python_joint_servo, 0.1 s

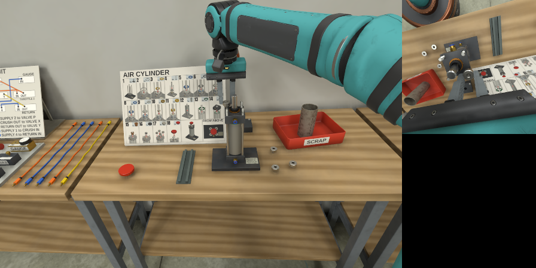R joints -16 -2 90 0 92 30, 613 154 226, 0 0 -100, 25 97 0, 22. Base. Camera -18 317 539, 83 -10 -56, -17 -98 -9
arm.servo_j([-0.271, -0.037, 1.569, 0.002, 1.604, 0.522])
arm.gripper.move(0.022)
base.move(0.000, 0.000, 0.000)

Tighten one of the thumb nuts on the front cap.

arm.servo_j([-0.272, -0.037, 1.569, 0.003, 1.605, 0.375])
arm.gripper.move(0.032)
